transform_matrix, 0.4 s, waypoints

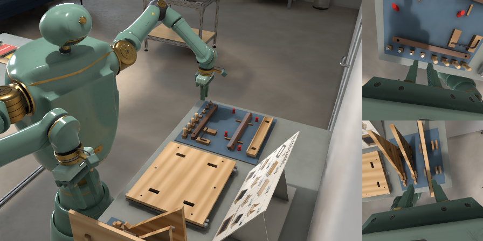R 471 -279 315, 26 5 -97, 27 -96 2, 45. L 216 600 125, 0 1 -100, 24 -97 -1, 24. Base. Camera 1084 -680 1037, -51 65 -56, 78 63 2
right matrix: 0.929 0.266 0.257 0.471 0.262 -0.964 0.050 -0.279 0.261 0.021 -0.965 0.315; gripper: 0.045
left matrix: 0.970 0.242 -0.001 0.216 0.242 -0.970 0.005 0.600 0.000 -0.005 -1.000 0.125; gripper: 0.024
base: 0.000 0.000 0.000

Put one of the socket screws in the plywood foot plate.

right matrix: 0.929 0.266 0.257 0.472 0.262 -0.964 0.050 -0.279 0.261 0.021 -0.965 0.315
left matrix: 0.970 0.241 -0.002 0.206 0.241 -0.970 0.005 0.596 -0.001 -0.005 -1.000 0.029
